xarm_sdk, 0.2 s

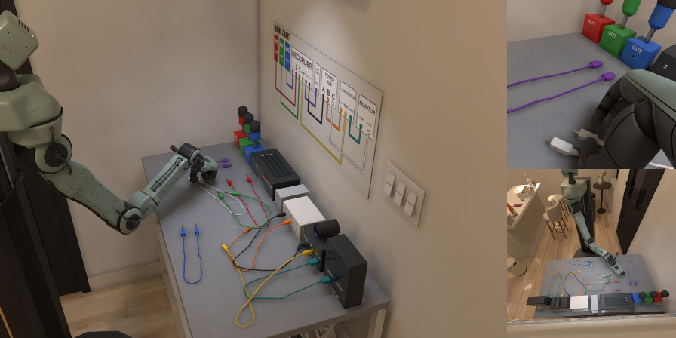R 442 559 814, -25 24 -94, 72 70 -1, 10, tips 22 36 129, 24 77 131, 7 53 89, -14 48 80. Base. Camera 612 -1149 1894, 3 85 -52, 100 -4 -1
arm.set_servo_cartesian([442.0, 558.5, 813.5, -179.3, -20.0, 134.0])
arm.set_gripper_position(71)
arm.move_thumb(22.1, 36.2, 128.8)
arm.move_index(23.5, 76.9, 130.8)
arm.move_middle(7.5, 52.7, 89.0)
arm.move_ring(-13.6, 48.3, 79.6)
base.move(0.0, 0.0, 0.0)

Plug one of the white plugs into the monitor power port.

arm.set_servo_cartesian([443.0, 558.5, 809.4, -178.9, -19.8, 133.8])
arm.set_gripper_position(75)
arm.move_thumb(22.2, 35.6, 128.9)
arm.move_index(23.2, 76.5, 130.8)
arm.move_middle(7.4, 52.6, 88.6)
arm.move_ring(-13.6, 48.5, 79.1)
